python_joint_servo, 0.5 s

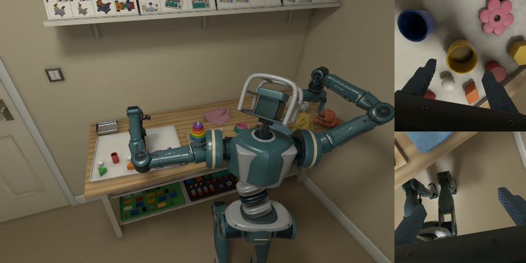R joints 0 122 38 115 -44 105 -137, 285 -303 289, 0 0 -100, 0 -100 0, 110. L joints 102 106 -84 93 -92 108 -64, 259 618 102, 0 0 -100, -77 -64 0, 71. Torso joints 257. Base. Camera -743 277 909, 81 1 -59, 0 -100 -1
right.servo_j([0.003, 2.122, 0.667, 2.006, -0.763, 1.833, -2.398])
right.gripper.move(0.110)
left.servo_j([1.786, 1.851, -1.472, 1.628, -1.614, 1.879, -1.114])
left.gripper.move(0.071)
torso.move(0.257)
base.move(0.000, 0.000, 0.000)

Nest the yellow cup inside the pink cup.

left.servo_j([1.761, 1.876, -1.519, 1.653, -1.609, 1.806, -1.110])
